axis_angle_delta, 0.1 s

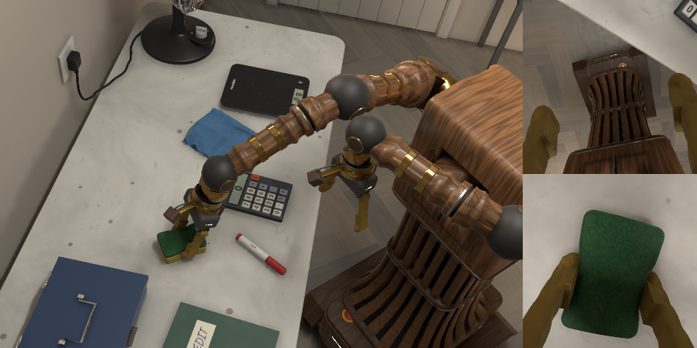R 688 -240 767, 33 -6 -94, -19 -98 0, 51. L 425 -62 920, 0 0 -100, 0 -100 0, 100. Camera 1096 444 1965, -42 -48 -77, -82 56 10

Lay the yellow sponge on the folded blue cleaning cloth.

right position: 0.0 -0.1 1.3; gripper: 5.0
left position: 0.0 0.0 0.0; rotation: -0.45 -0.89 0.07 0.1
